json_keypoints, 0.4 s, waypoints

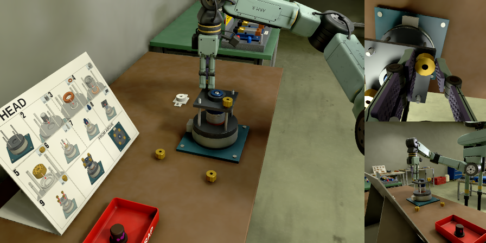R 683 -186 183, 0 0 -100, 15 -99 0, 27. Base. Camera 451 714 643, 28 -79 -55, -95 -32 -1
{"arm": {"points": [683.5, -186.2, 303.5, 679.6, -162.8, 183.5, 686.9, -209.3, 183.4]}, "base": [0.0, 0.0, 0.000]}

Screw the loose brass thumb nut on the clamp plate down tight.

{"arm": {"points": [683.5, -185.3, 303.2, 694.7, -169.7, 183.2, 672.2, -200.5, 183.2]}, "base": [0.6, -0.2, 0.000]}
